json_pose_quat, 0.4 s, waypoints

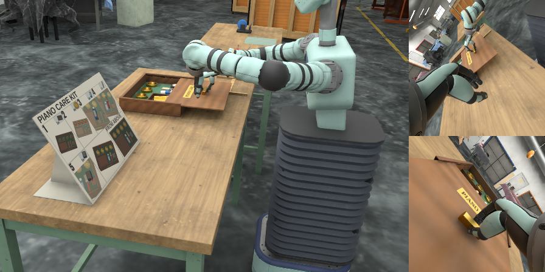R 549 -133 74, 14 -4 -99, 99 8 14, 10, tips 11 27 104, 14 49 105, 4 50 105. L 507 254 201, 0 -1 -100, -19 98 -1, 19, tips 13 -24 105, 18 -55 106, 4 -55 106. Base. Camera 247 1619 725, 15 -88 -45, -98 -19 4
{"right": {"position": [0.549, -0.133, 0.074], "rotation": [0.065, 0.678, 0.731, 0.034], "gripper": 0.010, "thumb": [0.011, 0.027, 0.104], "index": [0.014, 0.049, 0.105], "middle": [0.004, 0.050, 0.105]}, "left": {"position": [0.507, 0.254, 0.201], "rotation": [0.002, 0.097, -0.995, 0.003], "gripper": 0.019, "thumb": [0.013, -0.024, 0.105], "index": [0.018, -0.055, 0.106], "middle": [0.004, -0.055, 0.106]}, "base": [0.000, 0.000, 0.000]}

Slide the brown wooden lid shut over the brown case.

{"right": {"position": [0.560, -0.133, 0.075], "rotation": [0.066, 0.678, 0.731, 0.035], "gripper": 0.000, "thumb": [0.013, 0.051, 0.094], "index": [0.017, 0.031, 0.096], "middle": [0.004, 0.042, 0.101]}, "left": {"position": [0.506, 0.254, 0.201], "rotation": [0.001, 0.097, -0.995, 0.003], "gripper": 0.018, "index": [0.018, -0.055, 0.105], "middle": [0.003, -0.056, 0.106]}}
